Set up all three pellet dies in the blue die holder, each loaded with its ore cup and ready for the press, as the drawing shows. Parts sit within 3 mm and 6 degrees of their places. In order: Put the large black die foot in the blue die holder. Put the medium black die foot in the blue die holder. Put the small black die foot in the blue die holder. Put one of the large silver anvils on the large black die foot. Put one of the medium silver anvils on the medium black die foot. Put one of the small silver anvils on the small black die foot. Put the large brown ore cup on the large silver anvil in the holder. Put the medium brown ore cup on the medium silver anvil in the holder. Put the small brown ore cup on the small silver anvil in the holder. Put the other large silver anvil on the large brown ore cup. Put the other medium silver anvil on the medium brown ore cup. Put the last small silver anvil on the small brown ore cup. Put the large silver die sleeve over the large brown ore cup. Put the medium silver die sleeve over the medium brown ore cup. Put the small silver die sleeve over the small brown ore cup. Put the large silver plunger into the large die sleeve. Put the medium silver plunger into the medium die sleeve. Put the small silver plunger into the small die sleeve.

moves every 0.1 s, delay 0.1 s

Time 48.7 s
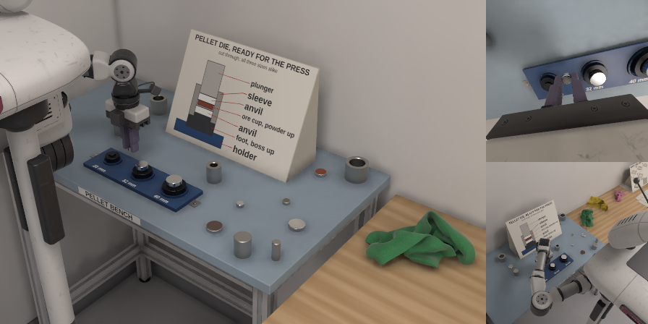C532 R423734632501600500579500438018e335674613

R470504506
R485503503
hold
hold
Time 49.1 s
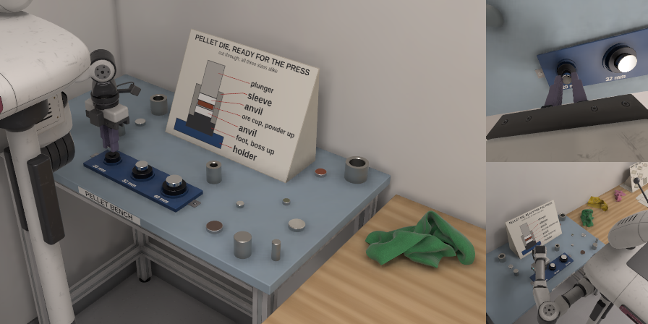C532 R415735634500600500579500438018e329675607

hold
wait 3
R500502500
R500505500
R500506500
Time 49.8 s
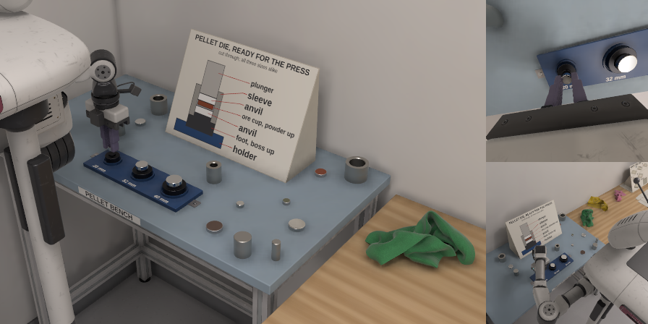C532 R415736634500600500579500438018e329675607

R500506500
R500505500
R500504500500500500515
hold
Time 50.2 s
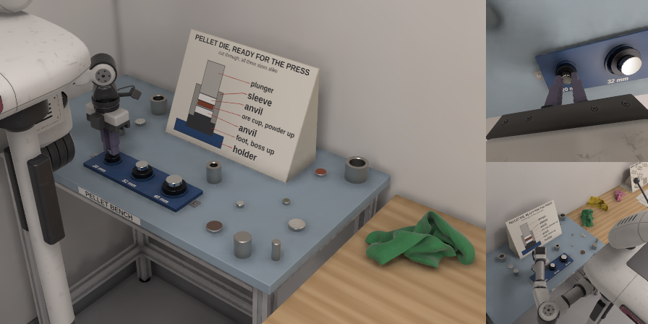C532 R415738634500600500579500438018e329676607

hold
hold
hold
hold
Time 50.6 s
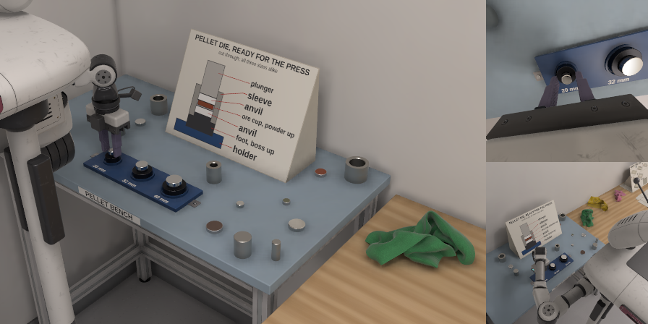C532 R415738634500600500579500438033e329676607

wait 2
R501490499
R504480496
R516476485
R529480473500500500522
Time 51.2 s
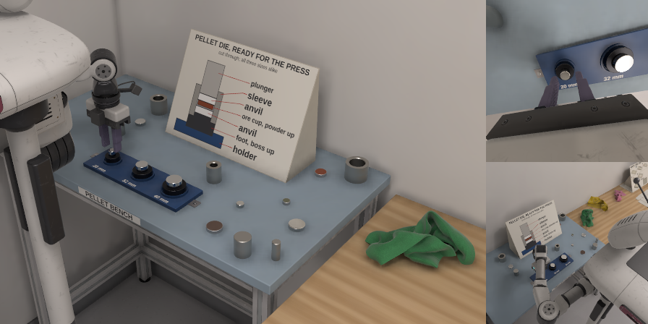C532 R419731629500600500579500438033e331673608

R537489466
R539496463
R540499462
R541500461
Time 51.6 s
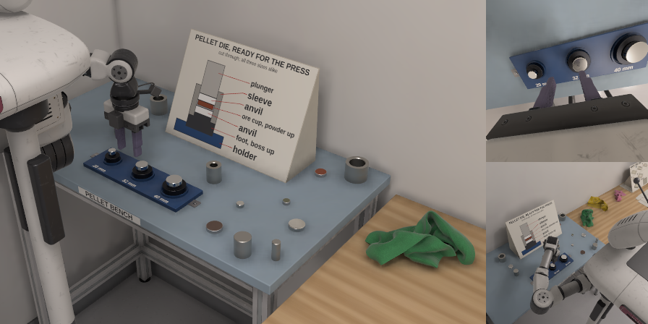C532 R433729616500600500579501438055e344668620

R541500461
R540500461
R540500462500500499500
R541501461
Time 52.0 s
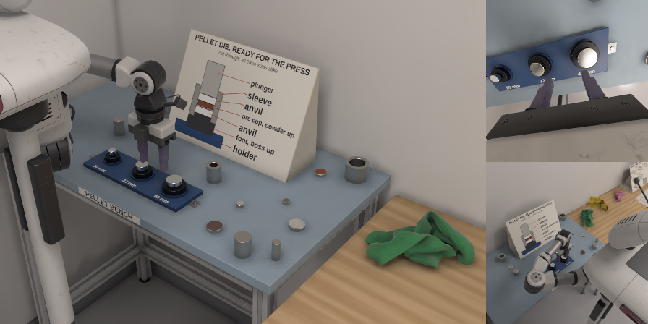C532 R452729598499600501579501438055e366664632

R541500461
R540500461
R540500461
R540501461
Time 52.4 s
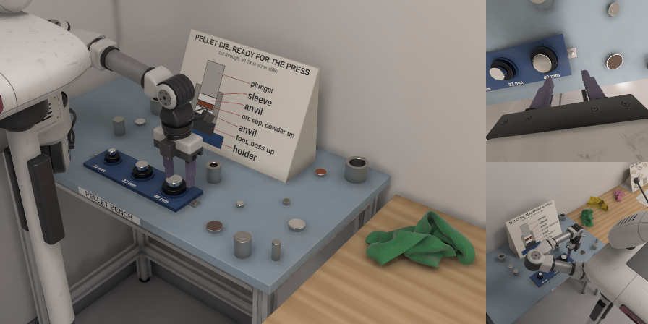C532 R466729583499600500579501438055e395661637

R540502462499500499500
R538503463
R530505470500501499500
R520506479
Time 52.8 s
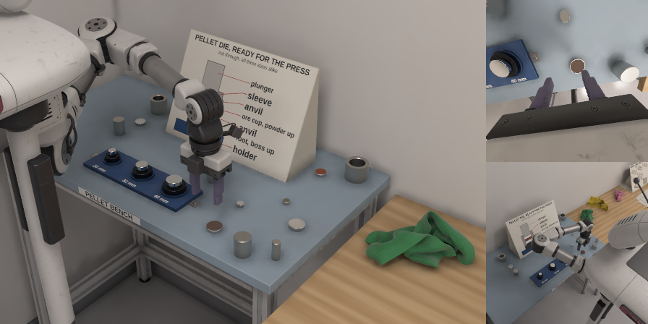C532 R482731567499600500578501438055e421660634

R510504490500500499500
hold
R501500500
hold
